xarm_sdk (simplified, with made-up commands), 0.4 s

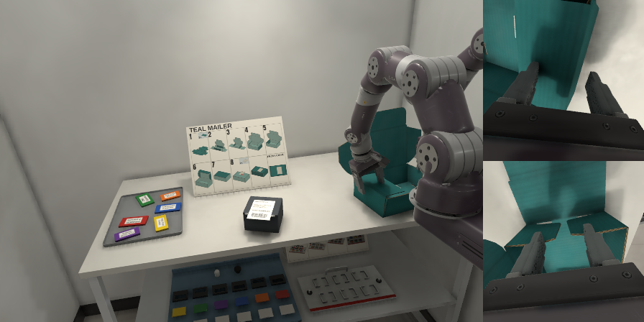R 464 -178 92, 0 0 -100, -100 -5 0, 58. L 460 65 84, 1 -32 -95, -3 95 -32, 71. Base. Camera -391 717 659, 89 -19 -41, -25 -96 -9
right.set_servo_cartesian([464.0, -177.8, 91.7, -179.8, -0.1, -87.4])
right.set_gripper_position(522)
left.set_servo_cartesian([460.0, 65.4, 84.1, -161.2, -0.2, -178.3])
left.set_gripper_position(639)
base.move(0.0, 0.0, 0.0)

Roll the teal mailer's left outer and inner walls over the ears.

right.set_servo_cartesian([463.1, -178.4, 84.2, -180.5, -0.1, -87.6])
right.set_gripper_position(530)
left.set_servo_cartesian([456.3, 57.1, 50.7, -176.1, -0.4, -177.6])
left.set_gripper_position(517)
